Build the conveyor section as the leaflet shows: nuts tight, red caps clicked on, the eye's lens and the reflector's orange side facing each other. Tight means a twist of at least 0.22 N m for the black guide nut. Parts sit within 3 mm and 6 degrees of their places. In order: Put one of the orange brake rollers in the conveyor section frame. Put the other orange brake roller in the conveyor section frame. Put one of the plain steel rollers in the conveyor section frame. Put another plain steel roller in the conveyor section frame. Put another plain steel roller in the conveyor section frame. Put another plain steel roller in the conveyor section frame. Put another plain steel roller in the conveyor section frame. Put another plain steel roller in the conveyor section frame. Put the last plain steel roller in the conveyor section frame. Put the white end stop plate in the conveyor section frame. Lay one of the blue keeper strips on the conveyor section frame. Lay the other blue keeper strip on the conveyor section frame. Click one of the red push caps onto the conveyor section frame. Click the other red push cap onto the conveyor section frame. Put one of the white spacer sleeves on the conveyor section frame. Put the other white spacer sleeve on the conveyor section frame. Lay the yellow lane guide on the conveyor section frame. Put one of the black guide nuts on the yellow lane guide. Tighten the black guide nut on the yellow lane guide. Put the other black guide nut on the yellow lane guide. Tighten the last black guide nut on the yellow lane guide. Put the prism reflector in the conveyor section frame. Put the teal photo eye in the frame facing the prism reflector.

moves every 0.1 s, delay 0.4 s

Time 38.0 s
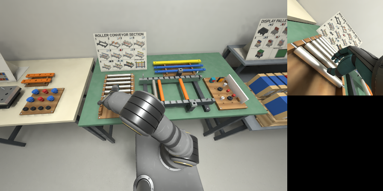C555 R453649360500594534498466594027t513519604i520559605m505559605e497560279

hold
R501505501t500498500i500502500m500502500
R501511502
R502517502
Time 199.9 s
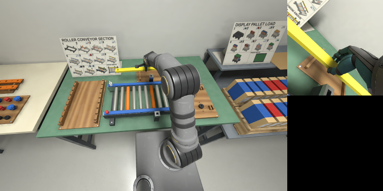C555 R501632400499599513494487599026t512520606i520559605m503559604e523558301

R491503481
R496502492499500500500
hold
hold
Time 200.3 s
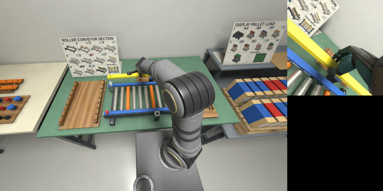C555 R492628382499599511495489599026t512520606i520559605m503559604e522551286

R501499500
hold
R501502500499500501500
R500507501
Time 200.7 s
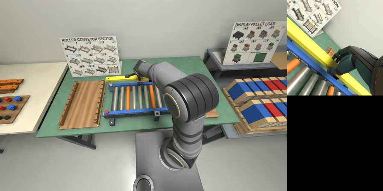C555 R491629378499599510496490599026t512520606i520559605m503559604e523550283

R500511501499500502500
R500513501
R501512501
R501512500
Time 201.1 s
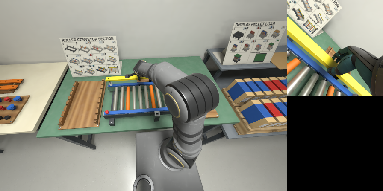C555 R491630378498600510495490599026t512520606i520559605m503559604e523550283

R501512500
R501512500
R501509500
hold
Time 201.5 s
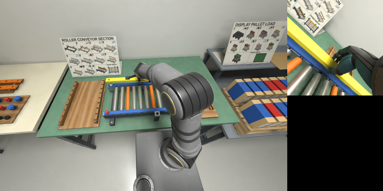C555 R490634379497600509496491599026t512520606i520559605m503559604e521551285

hold
hold
hold
R500500501t500505499i500498499m500498499
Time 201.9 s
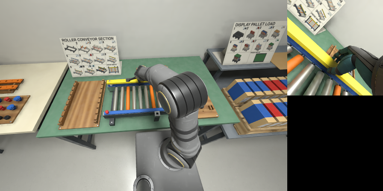C555 R491638378497600509496491599026t512520606i520559605m503559604e519552286

Rt500499500i500499500m500499500
Ri500501500m500501500
R501499500t500499500i500502500m500502500
Rt500498500i500503500m500503500
Rt500497500i500503500m500503500
Rt501493499i500505500m501505501
Rt501495499i500503500
Rt501498499i500501500m502502501
Rm501499500
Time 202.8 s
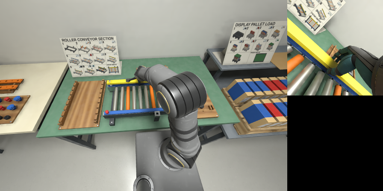C555 R490638379497600509496491599031t512518606i520561605m503562604e519552286

R501495501t500501500
R501486501t500501500
R501477500m501499501
R501471500
R500474500
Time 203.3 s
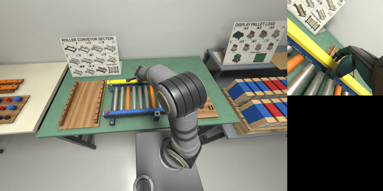C555 R490638379497600509496491599039t513513605i520564605m505566605e519552286

hold
R500493500
hold
hold
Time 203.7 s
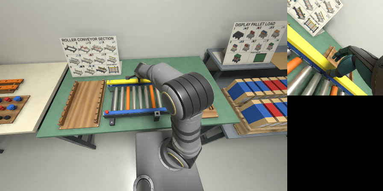C555 R491634379497600509496491599038t513514605i520564605m505564605e522551284

hold
Rt500495500i500506501m500506500
Rt500489500i500511501m500511500
Rt500484500i500516500m500516500
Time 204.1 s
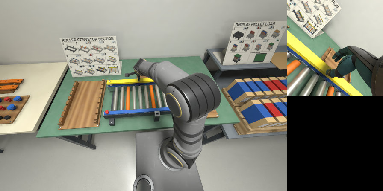C555 R490628379497600509496491599038t513514605i520564605m506564606e523550283

Rt500482499i500517499m500518499
Rt500484498i500515498m500516499
Ri500509499
Rt500495499
hold
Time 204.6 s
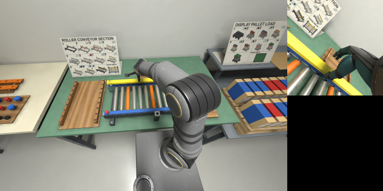C555 R490628378497600509496491599062t513502605i520577606m506577606e524550283

hold
hold
R505489499t500505501i500492501m500493500
R511476497500499500500t500511501i500487501m500488500
R521459494500497500500t500512501i500487500m500487500
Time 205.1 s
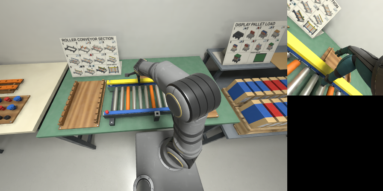C555 R490628378497600509496491599081t512489603i520589604m506590605e523550283

R528448490500496499500t500513500i500489500m500487500
R533441488499495499500t500512500i500489500m500488500
R533442488499495500500t500511500i500494500m500495500
R528452490499496500500t500506500i500495500m500495500
R521464493499497500500t500501500i500499500m500499500
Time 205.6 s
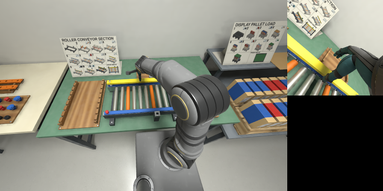C555 R492624378497600509495491599071t513496604i520579606m506581605e527549280

R512479496t500504500i500497500m500497500
Rt500501500i500499500
Rt500503500i500498500
R501499501500500500500t500499500i500501500
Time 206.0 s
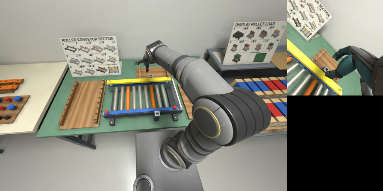C555 R503604374496600509489491599045t513511604i520568605m506570605e536547271

Rt500499500
Ri500501500
R501501501
R505503501499499498500
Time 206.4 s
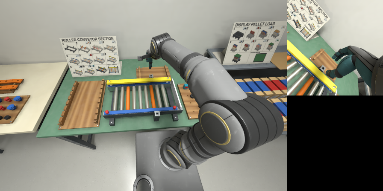C555 R506598373497600508488492599041t513513605i520565605m506567605e538547269

R512508502497499496500t500501500
R523513503495498493500
R533519504493497490500
R543525503491495488500
R552530501488493486500
R561535498484491486500
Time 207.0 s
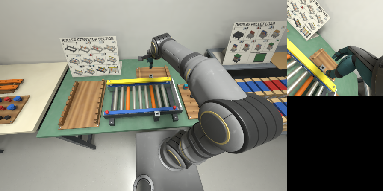C555 R508599373498600507487493599042t513512605i520566605m506567605e538547269

R568538494482489487500
R573541489481487490500e502504526
R576543483480484494500e510505527
R579545477480482499500e518507529
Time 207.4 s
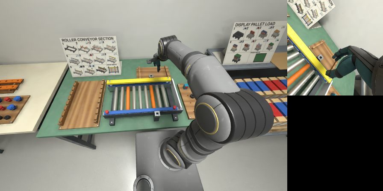C555 R521607373511599498482504598041t513513605i520566605m506567605e536547273

R581546471481480503500e525509529
R575543468486480508500e529510524
R569539465491480511500e533511520
R563537464496481515500e537512515
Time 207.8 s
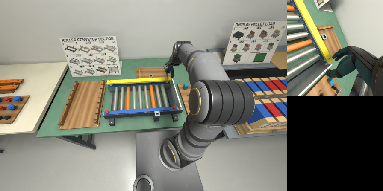C555 R540617371524596483473523593041t513513605i520566605m506567605e535548280

R557533464501482516500e539512510
R550530465505483516500e540513504
R544525467510485515500e539512498
R538521471513487514500e537512494
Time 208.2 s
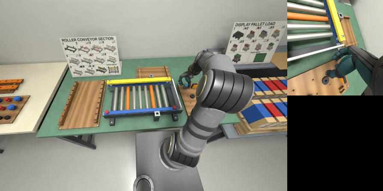C555 R565632361526592469452540578041t513513605i520566605m506567605e544551289

R532517475515490512500e533511491
R527514479515492509500e528510490
R521510483513494507500e522508490
R516507487511496505500
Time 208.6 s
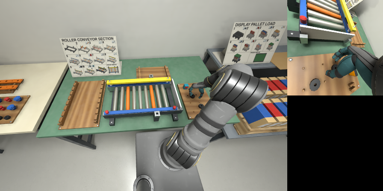C555 R583644349515596474431528566041t513513605i520566605m506567605e557555291

R510504492507498503500
R505502496504499501500
hold
hold
